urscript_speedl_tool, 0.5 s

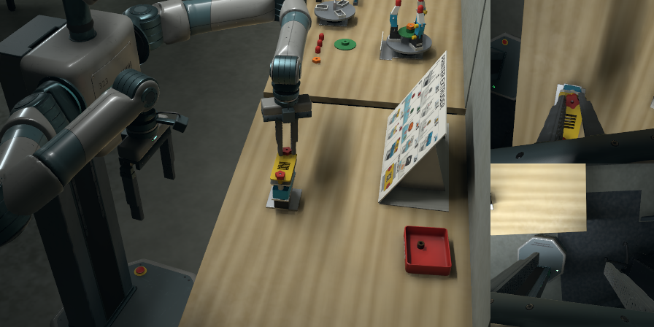R -241 970 1113, 0 100 0, -40 0 -92, 128. L 60 1192 1532, 0 100 0, 99 0 11, 25. Base. Camera 1333, -3 63 78, 100 5 0

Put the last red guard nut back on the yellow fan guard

speedl(in_tool([0.001, 0.000, 0.000, 0.00, 0.00, 0.00]), a=5) # right
rq_move(0) # right
speedl(in_tool([0.000, 0.001, 0.000, 0.00, -0.01, 0.00]), a=5) # left
rq_move(177) # left
set_base([0.000, 0.000, 0.000])
